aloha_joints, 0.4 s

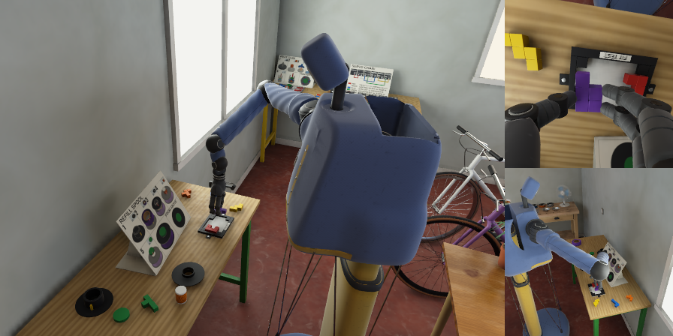R joints 73 71 -104 125 -66 -22 61, 489 -406 77, 2 3 -100, 19 98 3, 35, tips 0 -29 176, 15 28 178, -15 29 178. Torso joints 885. Base. Camera 271 1143 1230, 3 -86 -50, -100 -6 5
[1.269, 1.234, -1.814, 2.183, -1.146, -0.377, 1.067, 0.23, 0.000, -0.029, 0.176, 0.015, 0.028, 0.178, -0.015, 0.029, 0.178, 0.885, 0.000, 0.000, 0.000]

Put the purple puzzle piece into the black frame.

[1.262, 1.217, -1.838, 2.152, -1.134, -0.382, 1.127, 0.14, 0.000, -0.016, 0.172, 0.015, 0.017, 0.175, -0.015, 0.018, 0.175, 0.887, 0.000, 0.000, 0.000]
